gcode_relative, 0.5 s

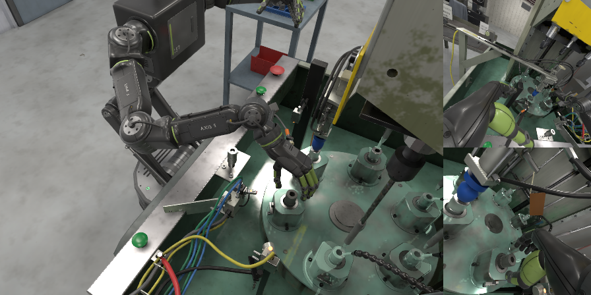R 660 -331 1031, 19 -25 -95, 98 15 15, 54, tips 15 12 124, 21 81 125, 4 81 125, -13 79 122, -28 83 109. L 405 75 1237, 17 -85 -50, -96 -26 10, 96, tips 15 12 123, 21 -106 124, 4 -106 125, -13 -107 122, -28 -104 102. Camera 728 -820 1719, -32 56 -76, 86 51 2

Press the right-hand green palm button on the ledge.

T1 G91 G1 X-75.3 Y-9.3 Z72.2 A0.1 B0.3 C-0.5 S54.7
T1 M100 (middle) 0.5 -0.7 0.9
T1 M100 (ring) -0.1 1.6 -0.7
T2 G91 G1 X-0.6 Y0.0 Z0.2
